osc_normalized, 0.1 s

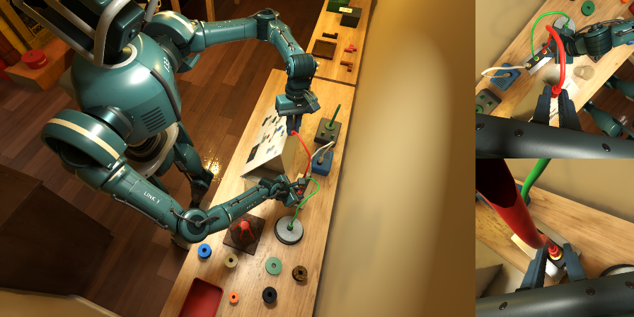R 568 64 74, 50 45 -74, 66 -75 0, 28. L 482 129 354, 12 -21 -97, -88 -48 0, 13. Base. Camera 505 -407 996, -20 50 -85, 94 35 -1

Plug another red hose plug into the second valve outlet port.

[-0.020, -0.020, 0.013, 0.000, 0.000, 0.000, 0.42, 0.000, 0.000, 0.000, 0.000, 0.000, 0.000, 1.00, 0.000, 0.000, 0.000]
